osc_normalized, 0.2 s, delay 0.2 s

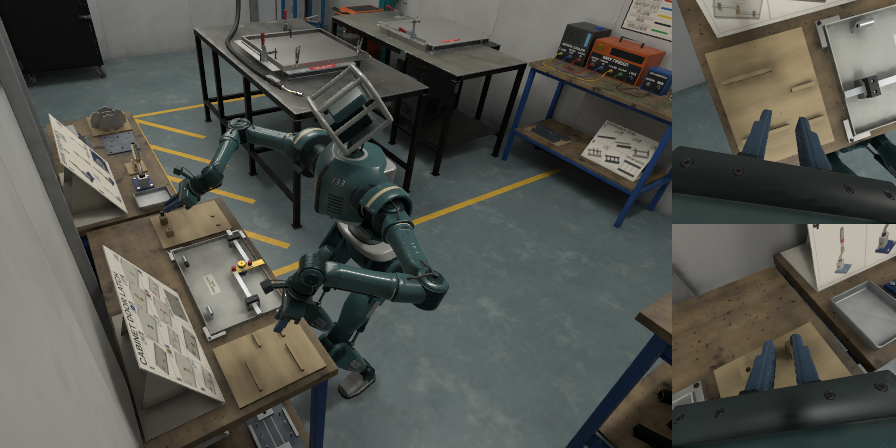R 558 -357 97, 71 -38 -60, -39 -91 13, 21. L 480 337 138, 32 -21 -92, -53 -85 1, 30. Base. Camera 813 1014 1055, -46 -64 -62, -83 55 5

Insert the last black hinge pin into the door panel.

[0.001, -0.013, 0.004, 0.020, -0.006, -0.019, 0.62, 0.000, 0.000, 0.000, 0.000, 0.000, 0.000, 0.45, 0.000, 0.000, 0.000]
